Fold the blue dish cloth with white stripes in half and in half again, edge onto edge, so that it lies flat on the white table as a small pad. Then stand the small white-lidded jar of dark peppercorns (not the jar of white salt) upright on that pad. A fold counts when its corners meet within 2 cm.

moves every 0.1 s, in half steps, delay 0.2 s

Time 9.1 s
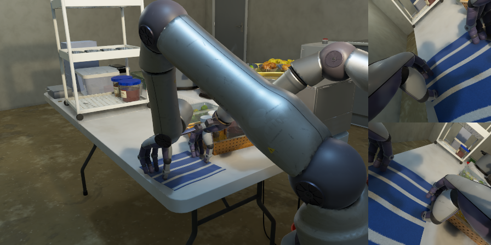C518 R514613504491600498439496579039t517523637i525579638m506579638r486580634 L479614476496600500561502421042t516480637i525421638m506421638r486420634

Rt500504500i499493499m500495500r501494500 Li500505500m500505500r500506500
Rt500504500i499493499m500495500r501494500 Lt500494500i500505500m500505500r500506500
Ri499494500m500495500r501494500 Lt500493500i500505500m500505500r500506500
Rt499504500i500496500m500495500r501494500 Li500505500m500505500r500506500
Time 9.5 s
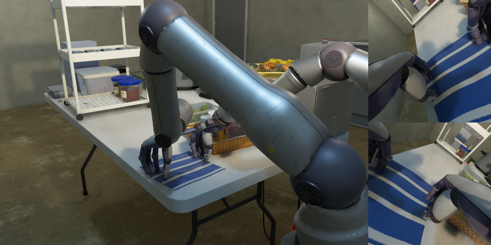C518 R514613504491600498439496579028t517527637i524570638m505573638r486572634 L479614476496600500561502421035t516479637i524428638m506427638r486428634

Rt499504500i500496500m500495500r501494500 Lt500492500i500505500m500505500r500506500
Rt499505500i500495500m500495500r501494500 Lt500491499i500505500m500505500r500506500
Rt500505500i500495500m500495500r501494500 Lt500490499i500505500m500505500r501506500
Rt500505500i500495500m500495500r501494500 Lt500489499i500505500m500505500r501506500
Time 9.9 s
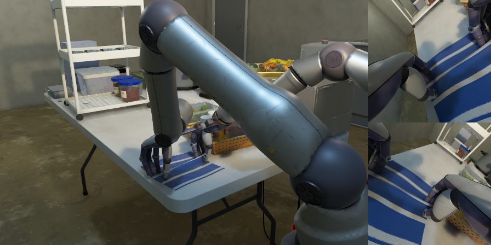C518 R514613504490600498439496579018t517531637i524563638m505566638r487565634 L479614476496600500561502421028t516479638i524434638m505434638r487436634

Rt500505500i500495500m500495500r501494500 Li500505500m500505500r501506500
Rt499505500i500495500m500496500r501494500 Lt501490499i500505500m500505500r501506500
Rt499505500i500495499m500496500r500495500 Lt501489499i499505500m500505500r500505500
R500510500t499505500i500496499m500496501 Li500505500m500505500
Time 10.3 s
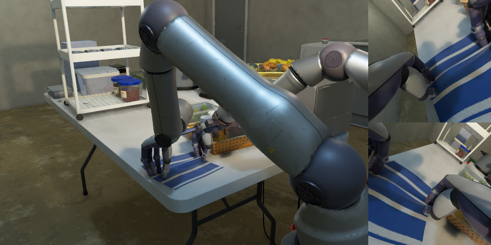C518 R514613504490600498440495579005t517537637i523557638m505559637r488557634 L479614476496600500561502421018t516475638i523440638m505440638r488443634

Rt499505500m500496501 Lt501490500i500505499m500505500
Rt500501500m500496500 Lt501490500m500504500
Rt500511497i499493498m500498499 Lt501489499
R500510500t501521492i499487494m500495497 L500510500t500486499
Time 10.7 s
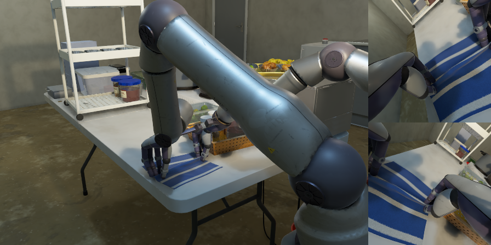C518 R514613504490600499440495580000t517539637i523556638m505554638r488553634 L479614476496600500561502421008t516471638i523446638m505446638r488447634

R501494496t503529488i499482492m500493496 L503494499502500501500t501486499
R503476492 L505476496500500500500t501489499
R505460489502500501500 L508462491498500499500t501493498
R509456487 L511456488497500498500t501484494i499508497m500505497
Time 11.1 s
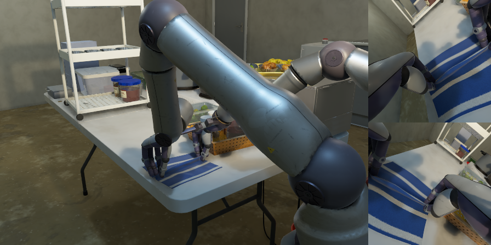C518 R514612504491600498439496579000t517541637i523556638m505553637r488553634 L479613476496600500561502421000t516461638i523446638m506447639r488447634

R517452478502500501500 L516450480495500497500t502475491i499513495m500508496
R523448470502500501500 L522448471493500496500t503469487i499517493m500509495
R528446466 L524446468493500496500
R530446462502500501500 L528446466492500494500
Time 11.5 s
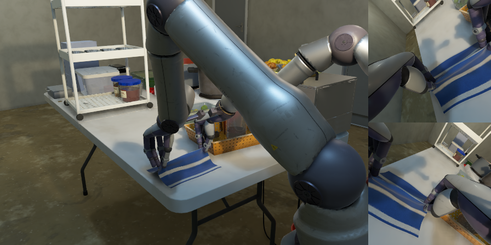C518 R517602500490599500440494580000t517541637i523556638m505553637r488553634 L482603472499600497561499421000t516460638i523446638m505447638r488447634

R529450464 L525450466492500494500
R524456468 L523456470492500494500
R519464475500498500500 L518466476493500496500
R514476483 L513476485
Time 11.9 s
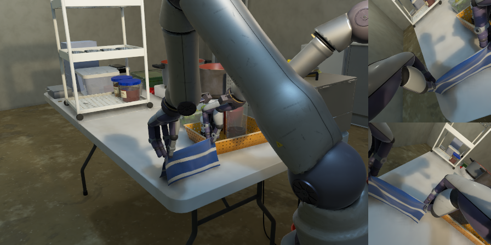C518 R522591492489599501440492580000t517541637i523556638m505553637r488553634 L488592464503600492561492421000t516459638i523446638m506447638r488447634

R508490491500500500500 L506488492498500499500
R502496497
R500500500
hold
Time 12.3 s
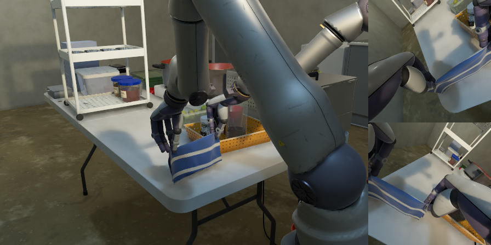C518 R525586489488599502440491579000t517541637i523556638m506553637r488553634 L490587461504599490560489421000t516459638i523446638m505447638r488447634

hold
hold
hold
hold
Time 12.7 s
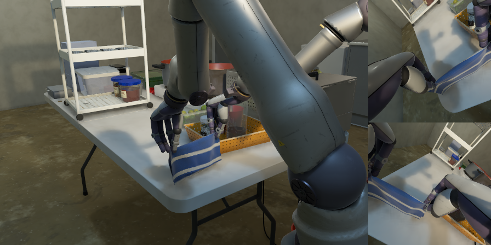C518 R525586489488599502440492579000t517541637i523556638m505553637r488553634 L490587461504599490560489421000t516459638i523446638m506447638r488447634

hold
hold
hold
hold
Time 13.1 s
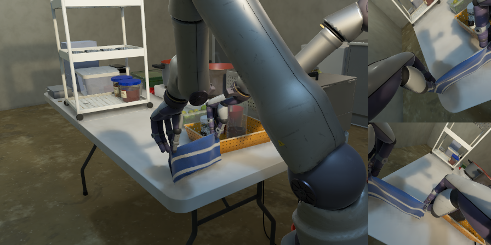C518 R525586489488599502440492579000t517541637i523556638m506553637r488553634 L490587461504599490560489421000t516459638i523446638m505447638r488447634

hold
hold
hold
hold
hold
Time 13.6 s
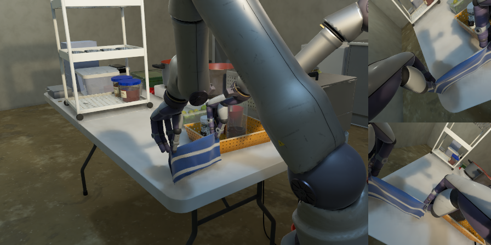C518 R525586489488599502440492579000t517541637i523556638m505553637r488553634 L490587461504599490560489421000t516459638i523446638m506447638r488447634

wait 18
R496512507 L496512507498500499500
R490524515 L490526515497500498500
R483534522 L483536522497500498500
R479538524502500501500 L479540527497500498500
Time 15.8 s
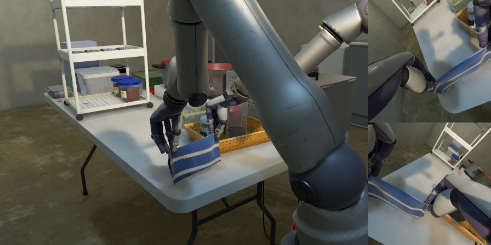C518 R524588490489599502440492579000t517541637i523556638m505553637r488553634 L490589463505599489560488421000t516459638i523446638m506447638r488447634

R474538531 L475542534495500497500
R473536537 L473540537
R473534537501500503500 L474536535499500497500
R475530534 L475532534499500497500
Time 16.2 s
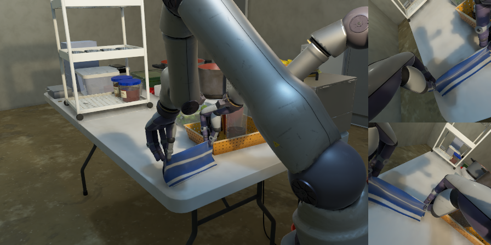C518 R519596496488599502440491579000t517541637i523556638m505553637r488553634 L485598469507599485560484422000t516459638i523446638m505447638r488447634

R476528532502500501500 L476530532498500499500
R476530529 L477530530
R476532529 L477530530
R477528528 L478528529
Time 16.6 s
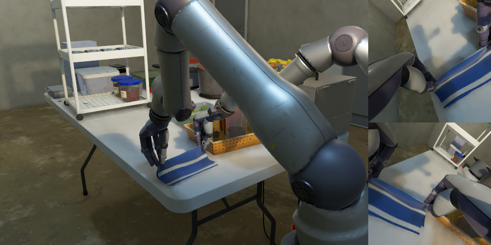C518 R514603504488599502439491579000t517541637i523556638m506553637r488553634 L480605476509598484560482422000t516459638i523446638m505447638r488447634

R482522524 L483524522
R486516517 L487518515
R492508509
L498502503
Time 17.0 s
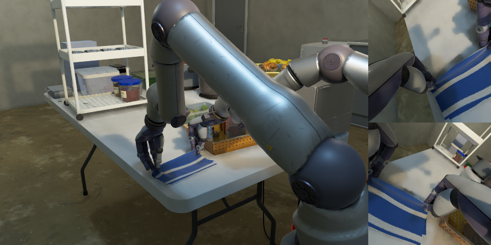C518 R510609509487599502439491579000t517541637i523556638m505553637r488553634 L475611481509598484560482422000t516459638i523446638m505447638r488447634

hold
hold
hold
hold
hold
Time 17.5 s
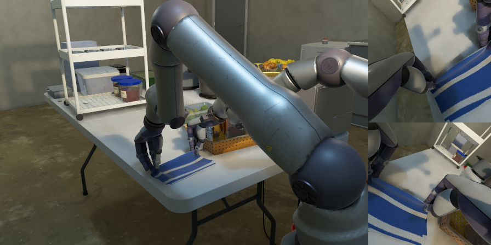C518 R509609510487599503440490579000t517541637i523556638m506553637r488553634 L475612482509598484560482422000t516459638i523446638m506447638r488447634

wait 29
Rt502526489i499482493m500495497 Lt503470488i499515493m500508495
Rt501516494i499492497m500503499r499507500 Lt502483493i500505498m500498498r499492501
Rt500497499i501509500m500511500r499513501 Lt500505499i501486501m500484500r498483502
Rt500486500i502519501m500523502r498526502 Lt500516500i502476501m500474500r497472501
Rt500482501i502520499m500520501r498518500 Lt501522500i502477499m500476500r498482499
Ri501513499m500513500 Lt500516500i501485499m500487500r499491498
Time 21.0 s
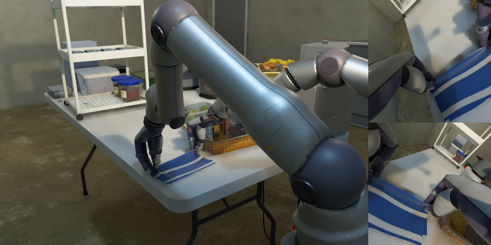C518 R509609510487599503440490579000t517543636i523558639m506557637r487560634 L475612482509598485560482422000t516457636i523443639m505442638r487439635

Rt500495500r500502498 Lt500506500r500497498
Rt500499500m500501500 Lt500501500i500499500
Lr500498500
hold
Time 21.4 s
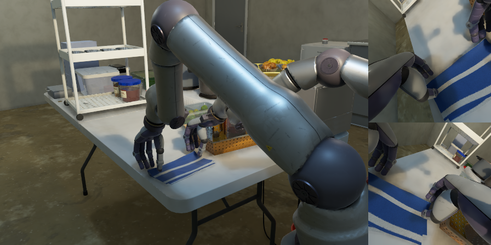C518 R509609510487599503440490579035t517526637i525577638m506577638r486578634 L475612482509598485560482422042t516478637i525419638m505419638r486421634

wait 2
R498500503 L499500502
R492502512 L494502508
R488502518 L489502517
R486502522 L486502522
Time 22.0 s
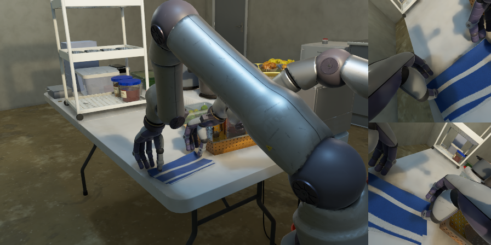C518 R509609510487599503440490579035t517526637i525577638m506577638r486578634 L475612482509598485560482422042t517478637i525420638m506419638r485419634

R484500520 L484500520
R485494519503502499500 L486492517
R488484511503500499500 L491484513
R494478506 L494476508
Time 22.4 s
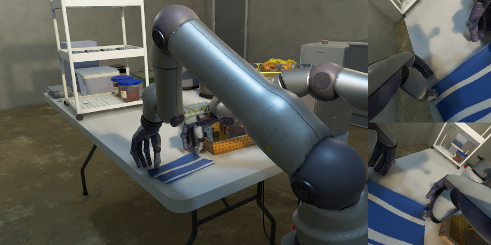C518 R506610514487599502440490579035t517526637i525577638m506577638r486578634 L472612486509598484560482422042t517478637i525420638m505419638r485419634

R498476499498500499500 L500470500
R511476488 L511470483501500503500
R523482472497500498500 L525476466502498504500
R536488457493498496500 L537486448505498503500
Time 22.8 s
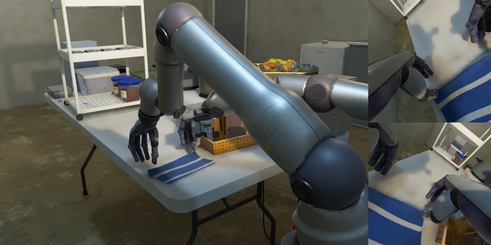C518 R505605515488599503440490579035t517526637i525577638m505577638r486578634 L470607488509598485560482422042t517478637i525420638m506419638r485419634

R544500445492496494500 L546498435507498504500
R549502441492496494500 L554502430507498504500
R550504440492498494500 L554504430506498502500
R545508444492498494500 L549506434506498502500
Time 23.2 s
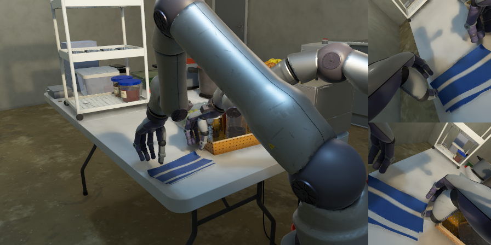C518 R511603507490600499438495579035t517526637i525577638m505577638r486578634 L478604478505599488561488422042t517478637i525420638m506419638r485419634

R538512451493498496500 L543510442503498502500
R534516460495498497500 L538516451502498501500
R527520467 L528520461
R518518476 L519520472
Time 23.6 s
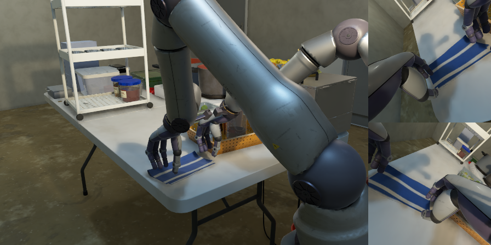C518 R521605495494600494437501578035t517526637i525577638m505577638r486578634 L489605464502600493563493422042t517478637i525420638m505419638r485419634

R514514483 L513516480
L507508490
hold
R500500500 L500500500
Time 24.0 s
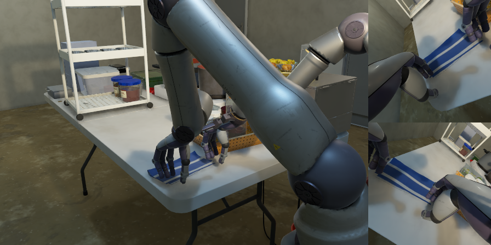C518 R525608489495600493437502577035t517526637i525577638m505577638r486578634 L494609457502600493563493423042t517478637i525420638m505419638r485419634

hold
R500502500 L499502502
R498510503 L498510503
R496518507 L497520505
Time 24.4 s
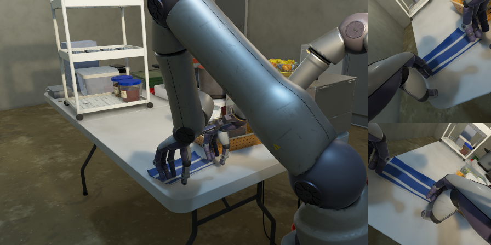C518 R526608489495600493437502577035t517526637i525577638m505577638r486578634 L494609457502600493563493423042t517478637i525420638m506419638r485419634

R497520505 L497522505
R499518502 L499518502
R500514500 L500514500
R500512500 L500510500
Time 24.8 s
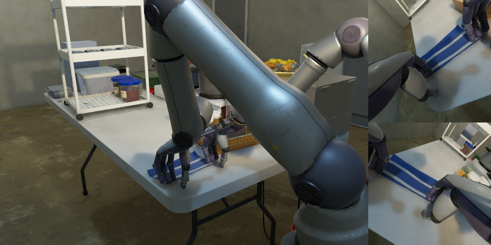C518 R525612490495600493437502577035t517526637i525577638m506577638r486578634 L494613458502600493563493423042t517478637i525420638m506419638r485419634

L498506499
Li500499500
R503506499
R504506501 L498506496i500498500
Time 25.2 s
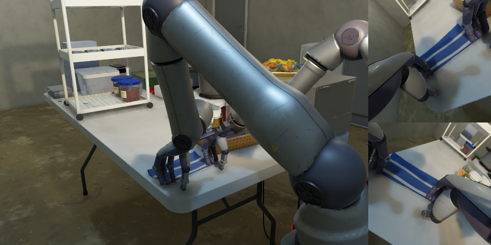C518 R525613490495600493437502577035t517526637i525577638m506576637r486578634 L493614458502600493563494423041t517478637i525421638m505419638r485419634

R505504503 L494506494
R505504503m500502501 L494504494
R505506503 L496504495
R506504502 L496504495i500498501
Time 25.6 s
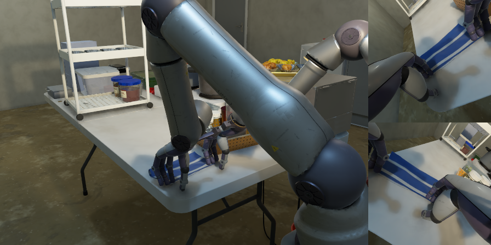C518 R525613490495600493437502577035t517526637i525577638m505576637r486578634 L493614457502600494563494423041t517478637i525420638m505419638r485419634

hold
hold
hold
R500492500m500502502 L498492499
R500480500 L498480499
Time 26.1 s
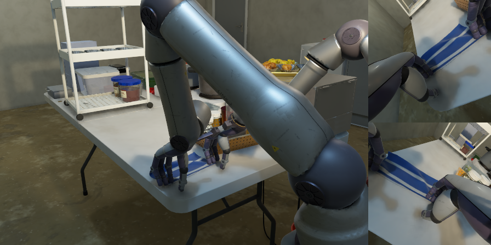C518 R526613491495600493437502577035t517526637i525577638m506577637r486578634 L492614457502600494563494423042t517478637i525420638m505419638r485419634

R500464500m500501501 L500466500
R502458501m500499499 L502458501i500501500
R501464498 L503464499
R500476500m500499499 L501476498
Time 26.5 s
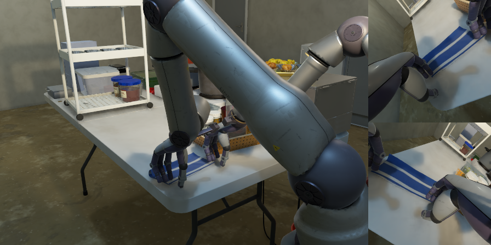C518 R526609491495600493437502577036t517526637i525577638m506579639r486578634 L492610457502600493563493423042t517478637i525418639m506419638r485419634

R500488500 L500488500
hold
hold
hold
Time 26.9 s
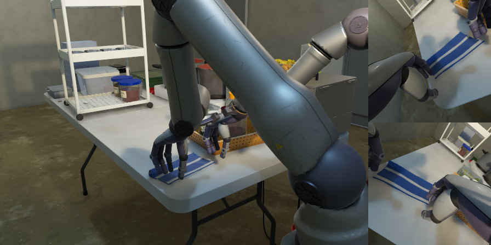C518 R526603491495600493437502577035t517526637i525577638m505577638r486578634 L492604456502600493563493423042t517478637i525419639m505419638r485419634

R513490502499502497500 L498498506494510498500
R529480503498502496500 L496494514488520497500
R544468506496502495500 L495492518484526494500
R555464508496504492500 L495492521483528493500
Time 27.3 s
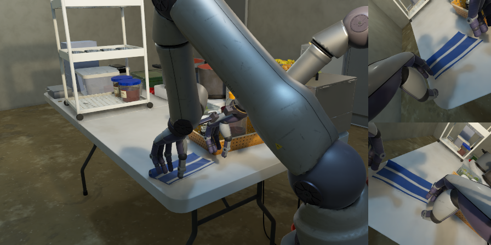C518 R528602491496600493437503578035t517526637i525577638m506577638r486578634 L492604457503599489559490420042t517478637i525419639m506419638r485419634

R553464507496504492500 L497492519486524496500
R545470504496504492500 L497494515489518498500
R544472503497504493500 L497496512489516498500
R542472502497502493500 L498496511489516498500
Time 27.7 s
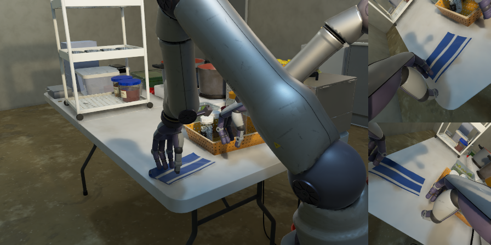C518 R539594492500599489440509579035t517526637i525577638m506577638r486578634 L491602461504597478543478412042t517478637i525419639m506419638r485419634

R543472505496502492500 L498496511491516499500
R540472505496502492500 L498496511491514499500
R540474505497502493500 L498496511489514498500
R541472503497504493500 L497496512488518497500
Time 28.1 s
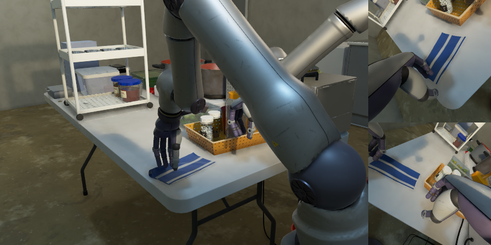C518 R549588493505599487442514580035t517526637i525577638m505577638r486578634 L490601463503596471532471410042t517478637i525419639m506419638r485419634

R546468507497504493500 L496494517485522497500
R549466506496504492500 L497492519482528495500
R540474505496502492500 L500494522480532494500
R527482503 L500494522483532493500
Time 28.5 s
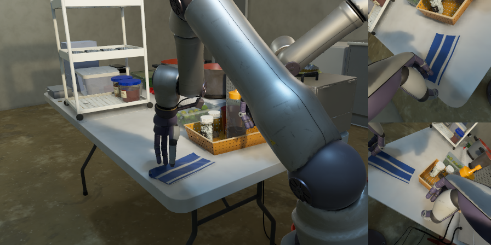C518 R559582494509598484445518581035t517526637i525577638m506577638r486578634 L489600466501592461517462409042t517478637i525419639m506419638r485419634

R515492503499502497500 L498492521490532493500
L497490519497532493500
L495490518507532493500
L496492517513532492500
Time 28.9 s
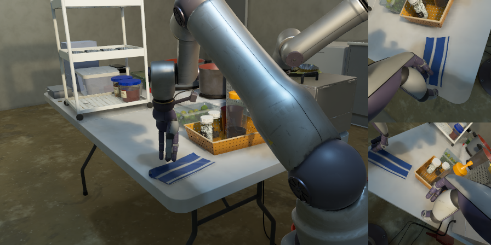C518 R564578495511598483446521582035t517526637i525577638m505577638r486578634 L488598470495588453493453412042t517478637i525419639m506419638r485419634

L494490516517532492500
R500500500 L494492516517532492500
L493490514516532491500
L494492516516532491500
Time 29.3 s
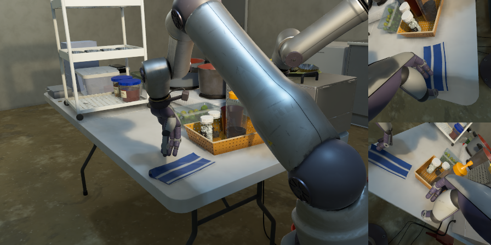C518 R564578495511598483446521582035t517526637i525577638m506577638r486578634 L487596475490593465469463412042t517478637i525419639m505419638r485419634

L494490516516530491500
L494490516517530490500
L494490516518532491500
L493492514516532491500
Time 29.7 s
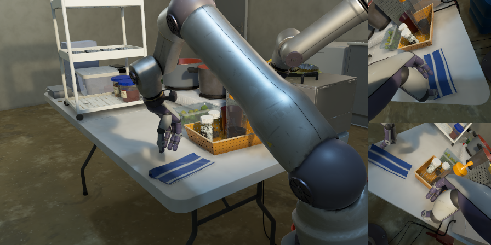C518 R564578495511598483446521582035t517526637i525577638m506577638r486578634 L486594479489597478447476419042t517478637i525419639m506419638r485419634

L494494513512524493500
L496496509509516494500
L499498504505510496500
L499500502
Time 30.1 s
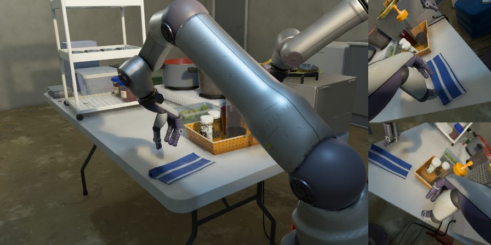C518 R564578495511598483446521582035t517526637i525577638m506577638r486578634 L485593482492599491430488430042t517478637i525419639m505419638r485419634

hold
hold
L503514502501498498500
L507530507505498496500
L511544512507500493500
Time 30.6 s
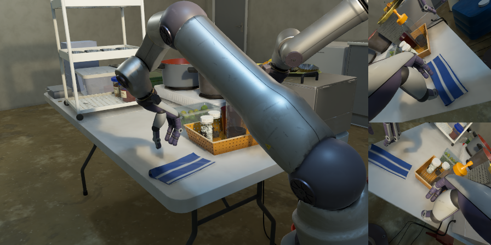C518 R564578495511598483446521582035t517526637i525577638m506577638r486578634 L485593483493600493428490432042t517478637i525419639m505419638r485419634

L513552513507500493500
L513554513507498493500
L513550513508498491500
L511542512507500493500
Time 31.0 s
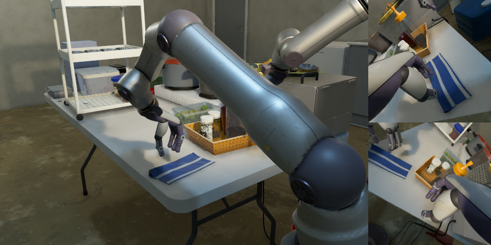C518 R564578495511598483446521582035t517526637i525577638m506577638r486578634 L487601485497600497428496431042t517478637i525419639m506419638r485419634

L509530508
L511524509501500498500
L509520511
L509520511
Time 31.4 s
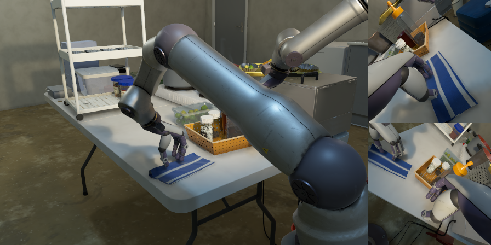C518 R564578495511598483446521582035t517526637i525577638m505577638r486578634 L490611488502600502428502431042t517478637i525419639m505419638r485419634

L509516508
L505510503
hold
hold
